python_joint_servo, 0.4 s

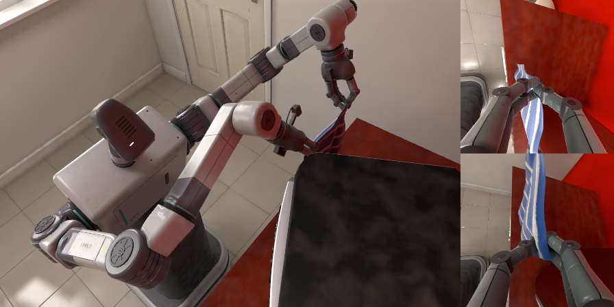R joints 131 -11 -73 82 88 -75 93, 511 324 1156, 32 53 -79, 93 0 38, 0, tips 0 -6 146, 12 4 148, -12 5 147. L joints 148 83 -84 90 -89 112 6, 506 524 1174, 41 1 -91, 91 -1 41, 0, tips 0 3 146, 12 -4 146, -12 -4 147. Torso joints 127. Camera 763 -191 1868, -46 42 -78, 75 65 -9
right.servo_j([2.283, -0.188, -1.274, 1.438, 1.530, -1.304, 1.628])
right.gripper.move(0.000)
right.move_thumb(0.000, -0.006, 0.146)
right.move_index(0.012, 0.004, 0.148)
right.move_middle(-0.012, 0.005, 0.147)
left.servo_j([2.576, 1.457, -1.457, 1.565, -1.548, 1.963, 0.106])
left.gripper.move(0.000)
left.move_thumb(0.000, 0.003, 0.146)
left.move_index(0.012, -0.004, 0.146)
left.move_middle(-0.012, -0.004, 0.147)
torso.move(0.127)

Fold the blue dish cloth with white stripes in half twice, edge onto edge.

right.move_thumb(0.000, 0.023, 0.128)
right.move_index(0.012, -0.020, 0.135)
right.move_middle(-0.012, -0.017, 0.135)
left.servo_j([2.576, 1.457, -1.457, 1.565, -1.549, 1.963, 0.107])
left.move_thumb(0.000, -0.024, 0.129)
left.move_index(0.012, 0.017, 0.135)
left.move_middle(-0.012, 0.018, 0.134)
